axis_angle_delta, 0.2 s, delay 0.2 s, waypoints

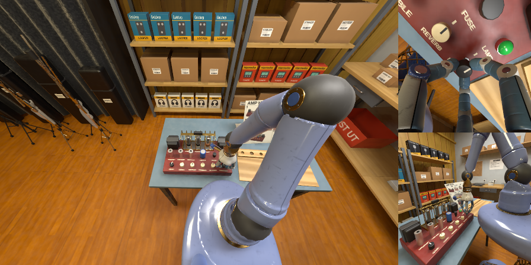R 331 11 91, 1 2 -100, 41 -91 -1, 18, tips 0 -18 146, 15 8 146, -14 8 146. Base. Head 0 52. Camera 15 151 794, 61 0 -79, 0 -100 0

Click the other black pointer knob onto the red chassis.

position: 0.3 -0.1 -0.8; rotation: -0.90 0.42 0.15 1.0; gripper: 0.3; thumb: 0.0 0.9 -0.4; index: -0.6 -0.6 -0.4; middle: 0.5 -0.5 -0.3
base: 0.0 0.1 0.0
head: -0.4 0.0
